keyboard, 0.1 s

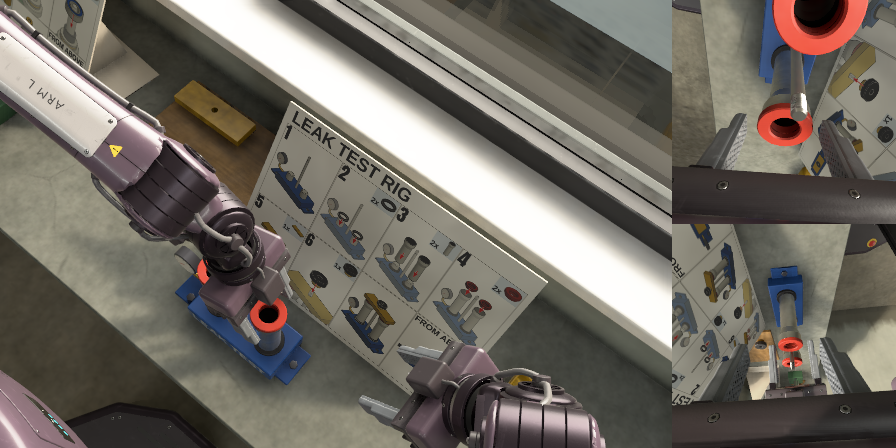R 130 704 155, -46 81 37, -63 0 -78, 64. L -15 799 263, 27 95 -17, 54 0 84, 66. Base. Camera 970, 9 89 44, 100 -10 0

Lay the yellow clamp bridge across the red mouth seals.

L> d1 r8 s1
